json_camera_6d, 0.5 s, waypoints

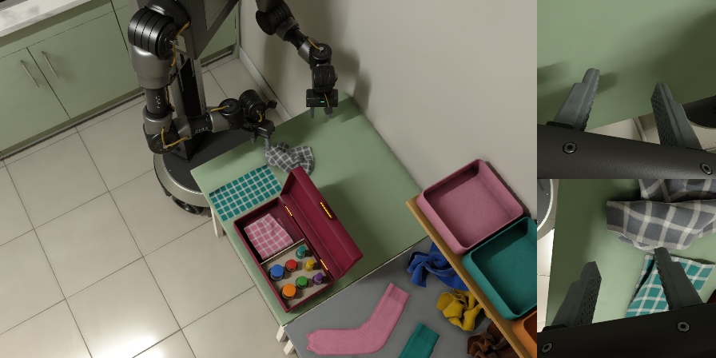R -25 -132 1892, 13 55 83, 86 35 -37, 51. L 194 -239 1940, 5 49 87, -100 -1 6, 50. Base. Camera 1753, 3 -40 -91
{"right": {"position": [-0.025, -0.132, 1.892], "rotation": [0.488, -0.761, 0.426, 0.862, 0.347, -0.369], "gripper": 0.051}, "left": {"position": [0.194, -0.239, 1.940], "rotation": [-0.040, 0.869, -0.493, -0.998, -0.012, 0.060], "gripper": 0.050}, "base": [0.000, 0.000, 0.000]}

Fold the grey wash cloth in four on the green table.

{"right": {"position": [-0.020, -0.086, 1.831], "rotation": [0.470, -0.769, 0.434, 0.876, 0.344, -0.338], "gripper": 0.055}, "left": {"position": [0.174, -0.212, 1.934], "rotation": [0.221, 0.838, -0.498, -0.975, 0.203, -0.091], "gripper": 0.054}, "base": [0.000, 0.000, 0.000]}
